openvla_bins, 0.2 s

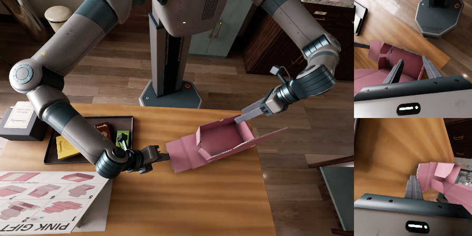R -40 161 660, 55 15 82, 77 -48 -42, 0. L 270 -11 658, -47 37 80, 63 -50 60, 66. Base. Camera 1482, 11 -43 -90

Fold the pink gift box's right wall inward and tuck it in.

128 128 128 128 128 128 0 116 130 125 136 104 116 131 128 128 128
